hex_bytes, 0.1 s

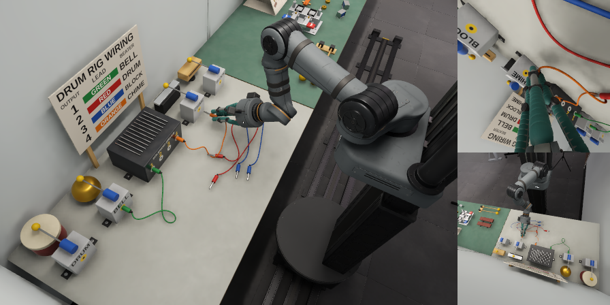R 14 923 821, -69 59 43, 50 81 -31, 17. Base. Camera 980, 5 82 57, 100 -7 0

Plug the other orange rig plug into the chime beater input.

7F77D1847800800800FF0800800800
